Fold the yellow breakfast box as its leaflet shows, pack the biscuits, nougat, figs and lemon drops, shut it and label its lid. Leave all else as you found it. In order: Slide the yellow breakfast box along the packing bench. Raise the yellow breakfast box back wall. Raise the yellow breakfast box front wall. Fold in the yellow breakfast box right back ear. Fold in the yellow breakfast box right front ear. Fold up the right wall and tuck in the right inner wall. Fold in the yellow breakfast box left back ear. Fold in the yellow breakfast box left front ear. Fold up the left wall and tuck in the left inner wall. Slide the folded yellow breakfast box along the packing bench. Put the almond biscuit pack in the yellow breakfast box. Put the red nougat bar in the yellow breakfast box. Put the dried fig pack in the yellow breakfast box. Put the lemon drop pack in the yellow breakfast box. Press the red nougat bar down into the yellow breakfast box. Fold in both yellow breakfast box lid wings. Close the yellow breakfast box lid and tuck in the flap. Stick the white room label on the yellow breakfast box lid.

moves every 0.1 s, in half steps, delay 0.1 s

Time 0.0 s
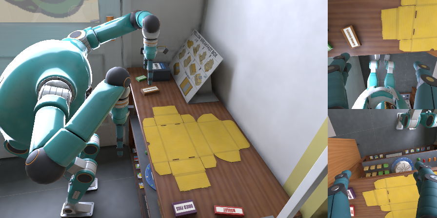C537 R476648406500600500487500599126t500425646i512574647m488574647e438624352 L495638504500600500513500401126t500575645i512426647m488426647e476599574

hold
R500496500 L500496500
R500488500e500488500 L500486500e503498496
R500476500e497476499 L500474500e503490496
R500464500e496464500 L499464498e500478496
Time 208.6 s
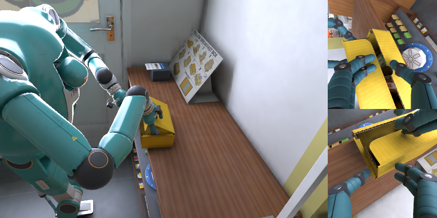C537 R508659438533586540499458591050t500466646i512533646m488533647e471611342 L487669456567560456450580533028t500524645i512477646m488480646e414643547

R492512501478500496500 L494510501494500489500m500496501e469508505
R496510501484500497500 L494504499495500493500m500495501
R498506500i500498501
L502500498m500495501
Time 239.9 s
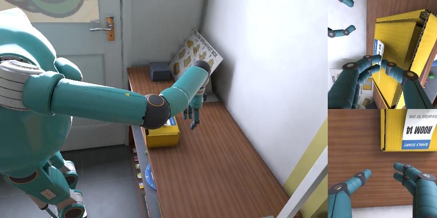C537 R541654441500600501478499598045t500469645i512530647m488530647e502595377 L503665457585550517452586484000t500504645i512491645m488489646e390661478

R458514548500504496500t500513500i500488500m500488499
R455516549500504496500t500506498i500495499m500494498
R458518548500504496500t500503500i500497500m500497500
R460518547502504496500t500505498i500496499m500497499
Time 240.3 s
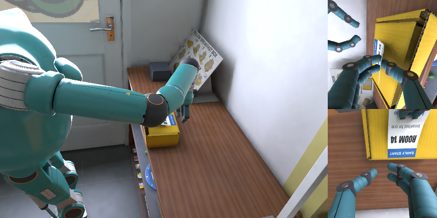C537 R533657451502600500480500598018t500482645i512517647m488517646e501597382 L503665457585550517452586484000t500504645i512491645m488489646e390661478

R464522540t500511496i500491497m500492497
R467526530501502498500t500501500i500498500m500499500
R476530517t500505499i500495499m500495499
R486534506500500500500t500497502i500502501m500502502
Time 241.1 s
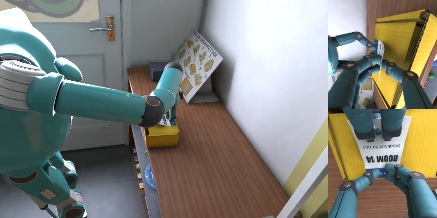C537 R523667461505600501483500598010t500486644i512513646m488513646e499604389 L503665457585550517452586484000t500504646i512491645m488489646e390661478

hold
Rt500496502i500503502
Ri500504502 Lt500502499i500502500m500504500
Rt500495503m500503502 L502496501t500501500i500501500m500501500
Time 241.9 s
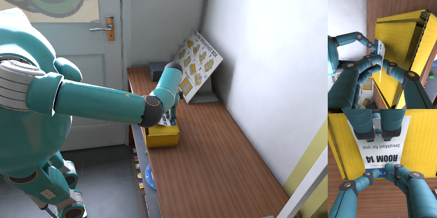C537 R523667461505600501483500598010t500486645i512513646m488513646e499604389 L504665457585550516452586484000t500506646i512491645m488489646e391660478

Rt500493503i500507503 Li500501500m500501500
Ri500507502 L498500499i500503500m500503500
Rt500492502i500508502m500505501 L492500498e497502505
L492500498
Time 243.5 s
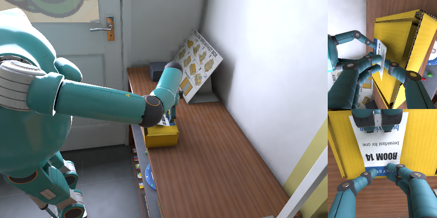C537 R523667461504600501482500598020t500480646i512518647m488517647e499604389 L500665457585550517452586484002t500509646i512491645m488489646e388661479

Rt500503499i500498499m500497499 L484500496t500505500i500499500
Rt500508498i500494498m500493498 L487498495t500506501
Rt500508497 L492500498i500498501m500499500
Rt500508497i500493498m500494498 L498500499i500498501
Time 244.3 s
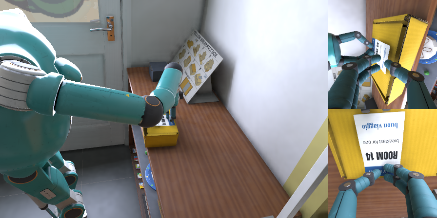C537 R523668461505600501482500598005t500488643i512511645m488510645e499605389 L496665456585550517452586484007t500513645i512489646m488488646e384662478

Rt500498501i500502501
Rt500497501m500503501 L503502499
Ri500503501
Rt500496502i500503502
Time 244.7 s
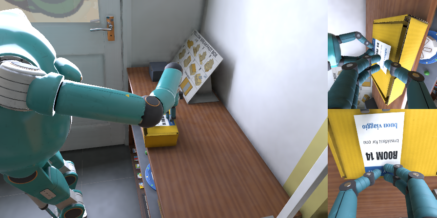C537 R523668461505600501482500598004t500489643i512511645m488510645e499605389 L496665455585550517452586484007t500513645i512489646m488488646e384662478

Rm500504502
hold
R499502497t500495502i500504502 L493498514
R499486497t500493502i500507502m500507502 L477488540
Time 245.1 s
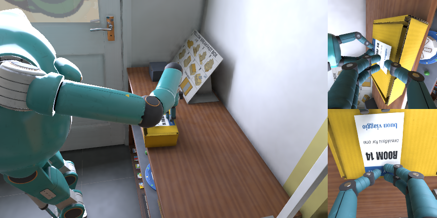C537 R523668461505600501482500598005t500488643i512510645m488510645e499604389 L496665455585550517452586484007t500513645i512489646m488488646e384662478

R500480500t500492501i500509501m500509501 L469480565501502498500
R505484503t500493500i500507500m500508500 L465476581503504495500e462504570
R504502505t500496500i500505500 L467474591502506492500
R503518504 L472470595503506490500
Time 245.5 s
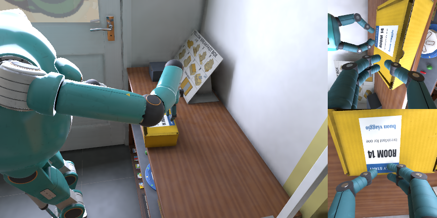C537 R524664461505600501483500598021t500480645i512519646m488518647e499603389 L490660468586548516454588486007t500513645i512489646m488488646e378664488

R499522502 L472470598503506490500
R497518501 L471474602503508490500
R499512502 L469474601501508489500e438466599
L468474598501508489500e438458596
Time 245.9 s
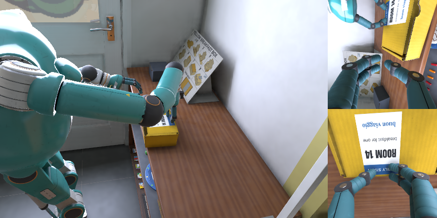C537 R524667462505600501482500598025t500478645i512520646m488521646e499604390 L484653490590541512460591490007t500513645i512489646m488488646e367661508

R500502500t500500501e503494499 L469472596504506488500e435450588
R500488500t500500501i500502501m500501501 L468470598504506488500e431440582
R486482497 L475472575502506492500e447448560
R458492490 L487488534e475476528
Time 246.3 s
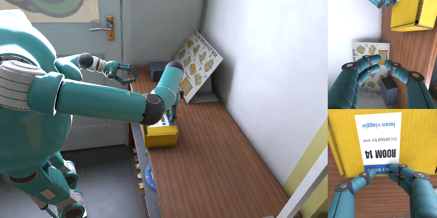C537 R524666462505600501482500598026t500478646i512521646m488521646e499603390 L477647512594533507467594493007t500513645i512489646m488488646e353649528

R453514487
R477526493i500499500 L500502500
R496524500 L502500501501500498500
hold
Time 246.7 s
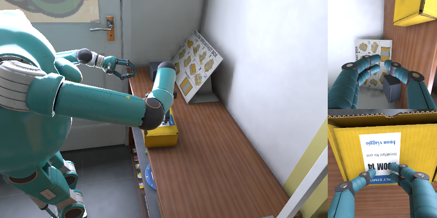C537 R517667460505600501483500598026t500478646i512521647m488522647e499605387 L475645516595532506469595494007t500513645i512489646m488488646e350646532

R500506500
R500490500t500501500
R482484495
R454488490
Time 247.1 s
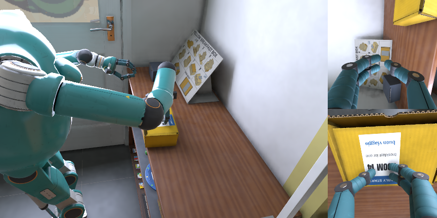C537 R517667460504600500483500598026t500478646i512521647m488521647e499604387 L475645516595531506469595494007t500513645i512489646m488488646e350646531

R447508489
R471524492
R493524496
R500514500
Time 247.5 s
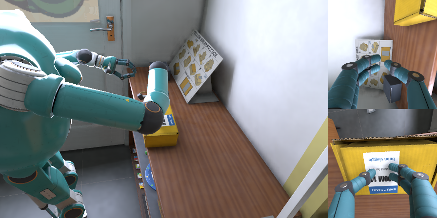C537 R508667459505600501482500598026t500478646i512521647m488521647e499606384 L475645516595531506469595494007t500513645i512489646m488488646e350646532

R500504500i500501500
R501490498
R486484497
R460490495
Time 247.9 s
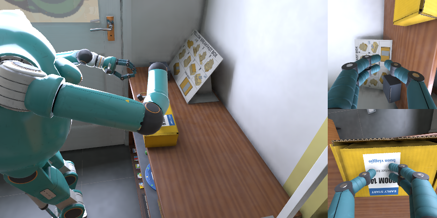C537 R508667458504600501482500598026t500478646i512521647m488521647e499606384 L475645516595531506469595494007t500513645i512489646m488488646e350646531

R456510493
R476526494
R494524499 L500502500
R500514500
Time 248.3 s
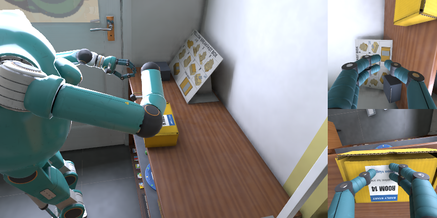C537 R501668457505600501482500598026t500478646i512521646m488521647e499608382 L475645516595531506469595494007t500513645i512489646m488488646e350646532

R500498500
R502470501
R504436488501502498500
R502420465501500494500e515452465
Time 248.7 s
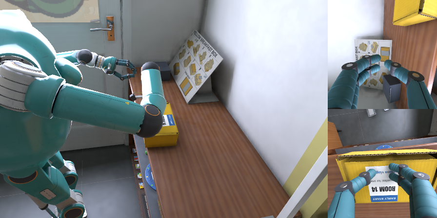C537 R501666457504600501482500598026t500478646i512521646m488521647e499607382 L475645516595531506469595494007t500513645i512489646m488488646e350646531

R505422446502500492500
R510426440501500489500
R510428440501500489500
R510428440501500489500
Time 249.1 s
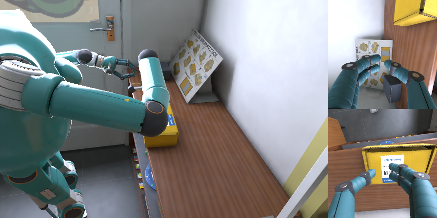C537 R502648447511599502483500598026t500478646i512521646m488521647e502597372 L475645516595531506469595494007t500513645i512489646m488488646e350646531

R508442454502500492500
R504472479
hold
R502502501
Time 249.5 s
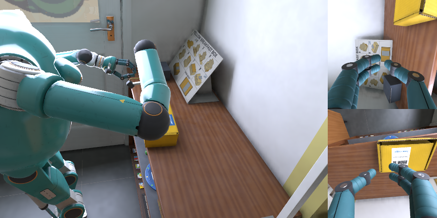C537 R504636438517598504483499598026t500478646i512521646m488521647e502590362 L475645516595531506469595495007t500513645i512489646m488488646e350646531

hold
hold
hold
L500500500
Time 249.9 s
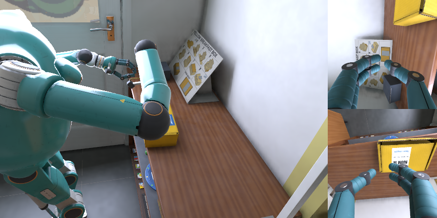C537 R504636438517598503483500599026t500478646i512521646m488521647e502590362 L475645516595531506469595494007t500513645i512489646m488488646e350646531

hold
hold
hold
hold
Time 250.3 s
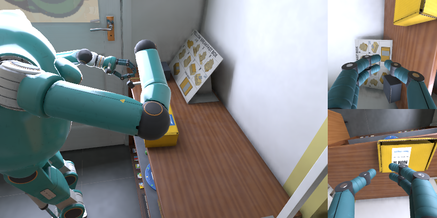C537 R504637438517598503483500599026t500478646i512521646m488521647e502590363 L475645516595531506469595494007t500513645i512489646m488488646e350646531

done
